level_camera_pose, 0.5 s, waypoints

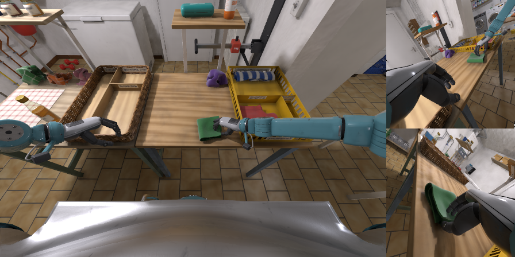R 137 561 344, -20 97 15, -77 -25 59, 27, tips 15 29 123, 21 69 125, 5 72 125. L -294 422 227, 40 92 -2, -50 20 -84, 25, tips 15 -27 124, 21 -67 126, 4 -67 126. Base. Head 0 57. Camera 583, 0 84 54, 100 0 0
R534640336480597515423475559027t500500500i500500500m500500500 L426605307540592498450520416025t500500500i500500500m500500500 B500500500 E500500

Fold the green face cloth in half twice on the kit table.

R535641336481597517428474565031t500496501m500498500 L427605307540592498450520416024t500499500m500501500
